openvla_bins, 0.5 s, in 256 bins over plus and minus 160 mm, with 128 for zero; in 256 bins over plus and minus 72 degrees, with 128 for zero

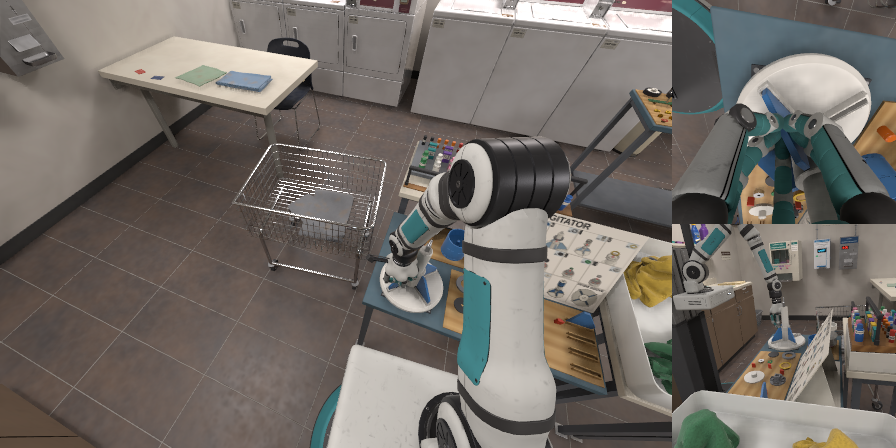R 216 188 916, 12 57 81, 92 -37 13, 12, tips 0 -13 144, 9 -3 146, 9 10 146, -10 11 145, -10 -3 146. Base. Camera 1644, 0 -62 -79

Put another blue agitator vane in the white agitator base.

128 129 129 128 128 128 28 128 125 129 140 124 134 137 134 133 120 133 131 115 125 135 128 128 128
